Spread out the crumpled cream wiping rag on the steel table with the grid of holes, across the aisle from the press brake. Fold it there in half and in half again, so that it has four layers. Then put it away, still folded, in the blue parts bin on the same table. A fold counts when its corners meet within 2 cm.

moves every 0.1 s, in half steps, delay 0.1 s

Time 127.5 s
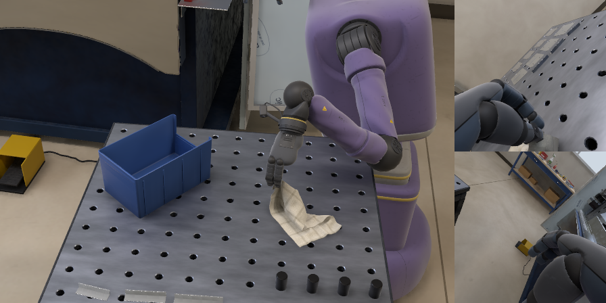C537 R529691695500600500401500517083t517489604i526592607m507592607e543667764 L532734529496599487526514596000t518465607i526455608m507455608e603735561

L473540533500506500500
L473538530504506499500
L475536529504506499500
L475534529504506499500
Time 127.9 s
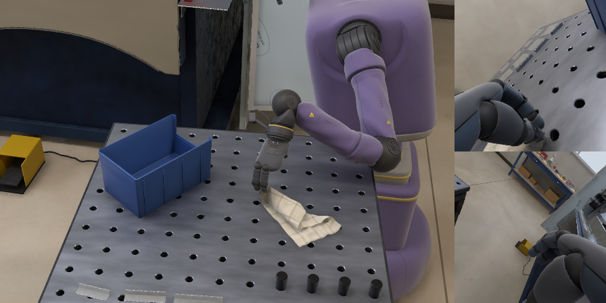C537 R529691695500600500401500517083t517489604i526592607m507592607e543667764 L526743535496599488530513594000t518465607i526455608m507455608e603736561

L478530526504504499500
L487518516
hold
hold
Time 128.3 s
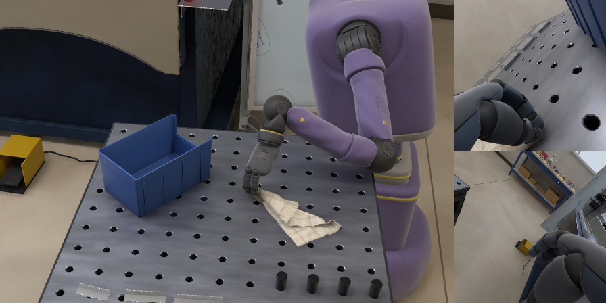C537 R529691695500600500401500517083t517489604i526592607m507592607e543667764 L521749540497599490533510594000t518465607i526455608m507455608e601737562

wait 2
Lt499496499i500501499m500500499
Lt499508500i500491499m500492500
Lt499517499i500486499m500484499
Lt500514498i500484499m500487499
Lt500513498m500489499
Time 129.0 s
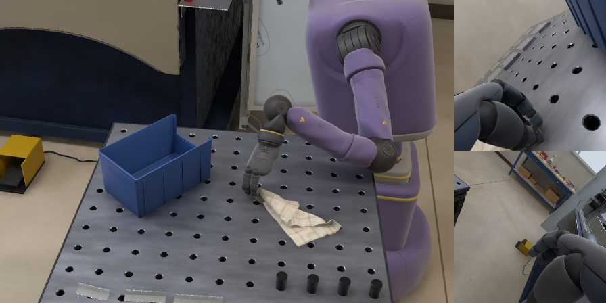C537 R529691695500600500401500517083t517489604i526592607m507592607e543667764 L521749540497599490533510594007t517470607i526448607m507448607e601737562

Lt500507499
hold
hold
hold
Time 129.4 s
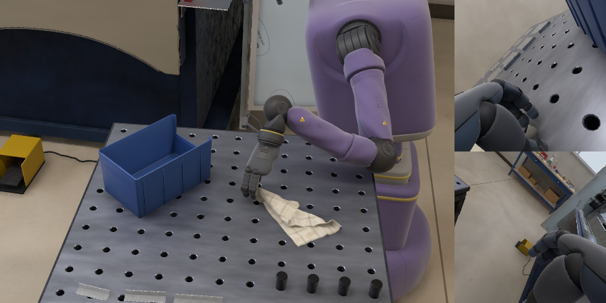C537 R529691695500600500401500517083t517489604i526592607m507592607e543667764 L521749540497599490533510594030t517482605i526437606m507437606e601737562

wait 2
L501494502
L500476503
L503454503
L519446505503500500500
